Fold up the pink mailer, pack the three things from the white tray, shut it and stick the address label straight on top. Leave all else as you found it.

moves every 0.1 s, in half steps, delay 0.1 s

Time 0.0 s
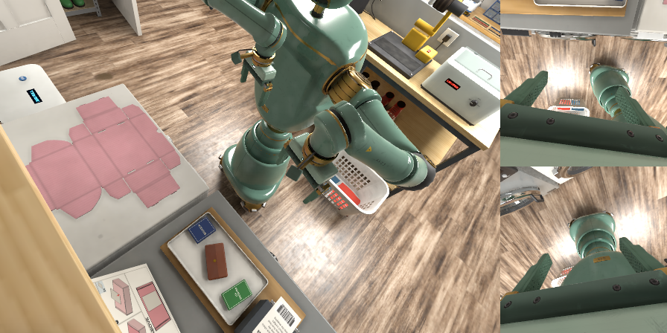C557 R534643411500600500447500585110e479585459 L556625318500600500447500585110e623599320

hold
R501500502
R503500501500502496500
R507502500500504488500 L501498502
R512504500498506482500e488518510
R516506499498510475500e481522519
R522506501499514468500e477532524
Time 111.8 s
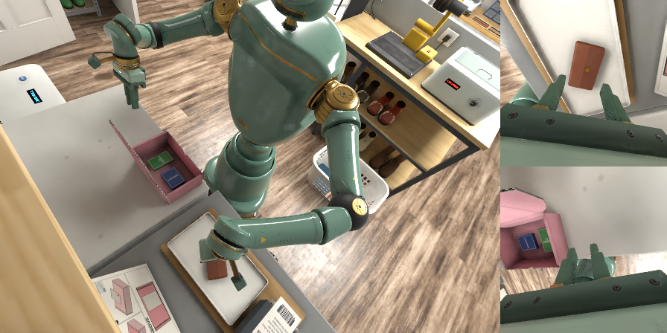C557 R437662393500595469434524571022e440648471 L517673279501600500402501481057e586618298

L499518498500500500522
L498548497
L497566495500502500500
L497560495
L498548497
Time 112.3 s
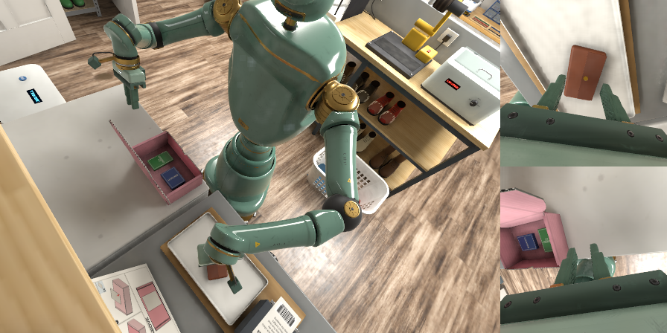C557 R437662393501595469434524571022e440648471 L516684278501600500402501481057e585622299

L500536500
L501524502
hold
hold
hold
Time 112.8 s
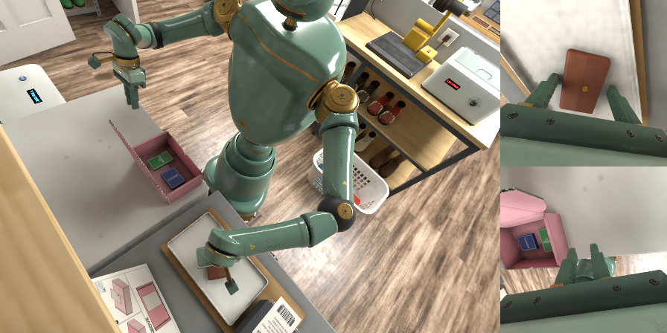C557 R437662393500595469434524571022e440648471 L516691278501600500402501482079e584626300

hold
L500498500500500500493
hold
L500500500498500501493
hold
L503500501501500502493
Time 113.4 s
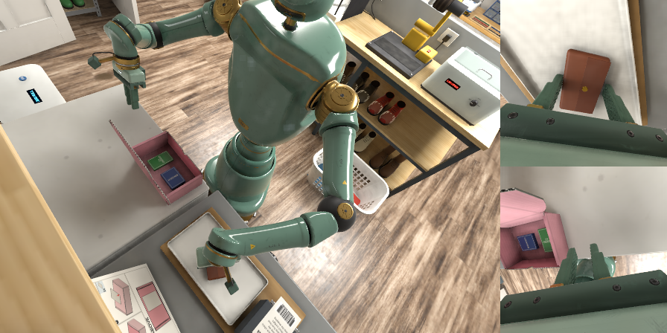C557 R437662393501595469434524571022e440648471 L516691278500600499402500482065e584626300

L501498502
L501498502500500500493
hold
L500498500500500500493
L500498500500500500504
hold
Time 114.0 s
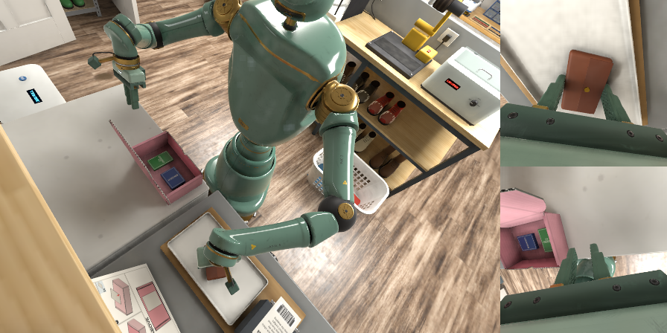C557 R437662393501595469434524571022e440648471 L516690278500600500402500482057e585626300

hold
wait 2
L499458503
L496420509500502500500
L490414530498516501500
L485432555497530499500
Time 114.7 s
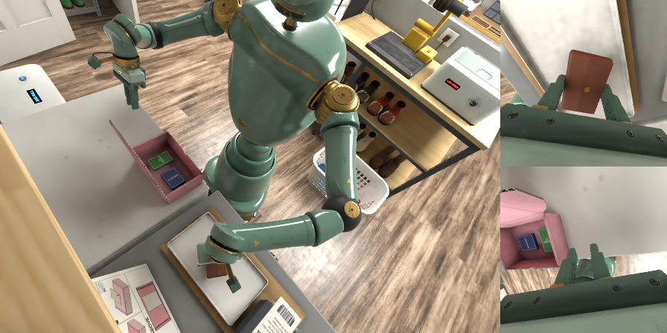C557 R437662393500595469434524571022e440648471 L515680279499600499401499483057e585622299

L477448583496546500500
L470460606492558503500
L467466620492564503500
L463470625492566503500
L458474621492564503500
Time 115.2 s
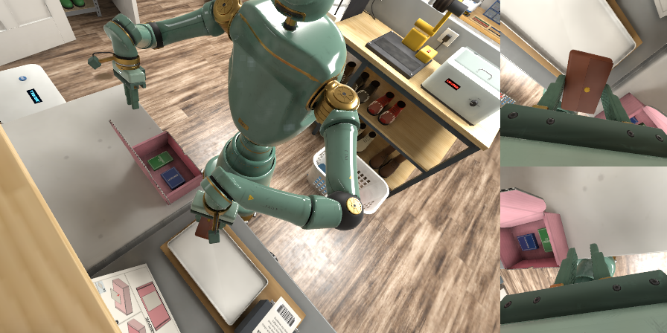C557 R437662393501595469434524571022e440648471 L507668304496600494405498531057e583617299

L454478614494560502500
L443488605496544500500e417502519
L433498597498526501500e407506528
L422506590498516501500e401508539
L416508584498514501500e401508549
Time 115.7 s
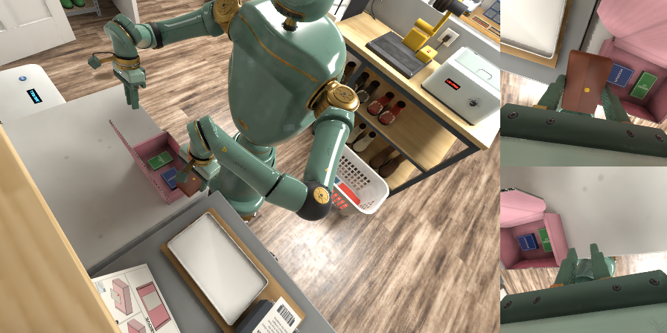C557 R437662393500595469434524571022e440648471 L492665332492599491424500566057e563617303

L414512581498514501500
L415516575499514503500
L428528562501512502500
L446540549503508498500
L469556526507504493500
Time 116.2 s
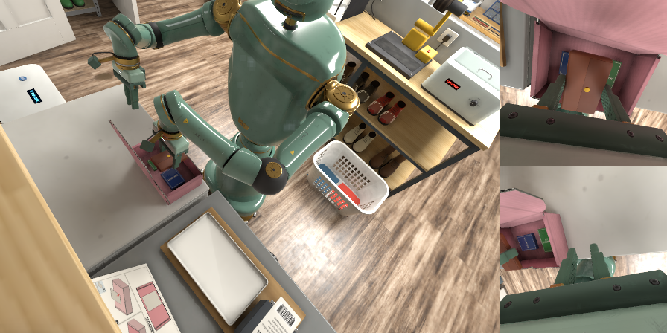C557 R437662393500595469434524571022e440648471 L471671351492599492433501574057e539619317

L486566509511502491500
L494566499511500491500e497550518
L496558498507500493500
L497546499
L498534501
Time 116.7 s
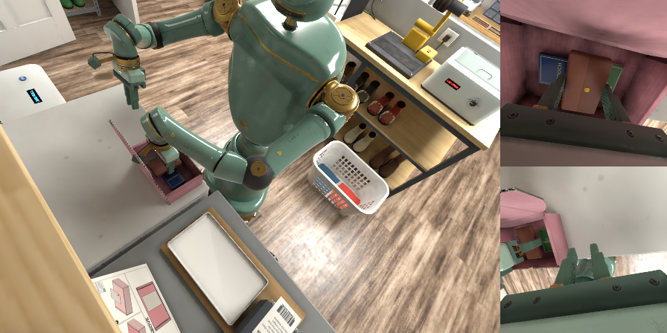C557 R437662393500595469434524571022e440648471 L467687353500600500434500575057e534630325

L501518502500500500500
hold
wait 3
L500498500500500500515
L500496500500500500510
hold
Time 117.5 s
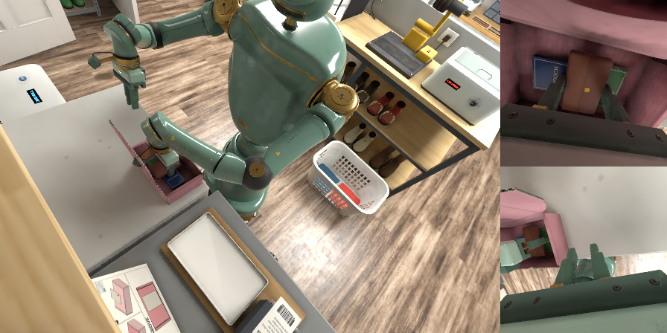C557 R437662393501595469434524571022e440648471 L467690354500600500434500575069e534633326

L503488501
L506452501496500505500
L508414502492500510500
L514400496490500511500
R505500497499500503500 L520410483493500511500
